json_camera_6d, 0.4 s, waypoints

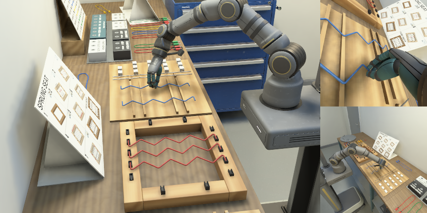R -20 -89 1542, 2 86 51, -58 43 -70, 2, tips 13 32 105, 20 46 105, 6 46 105. Base. Camera 743, -2 -86 -51
{"arm": {"position": [-0.020, -0.089, 1.542], "rotation": [0.818, 0.279, -0.504, -0.575, 0.427, -0.697], "gripper": 0.002, "thumb": [0.013, 0.032, 0.105], "index": [0.020, 0.046, 0.105], "middle": [0.006, 0.046, 0.105]}, "base": [0.000, 0.000, 0.000]}

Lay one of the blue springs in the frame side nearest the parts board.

{"arm": {"position": [-0.019, -0.109, 1.508], "rotation": [0.817, 0.280, -0.504, -0.577, 0.426, -0.697], "gripper": 0.000, "thumb": [0.013, 0.035, 0.105], "index": [0.020, 0.044, 0.106], "middle": [0.005, 0.044, 0.105]}, "base": [0.001, 0.001, 0.000]}
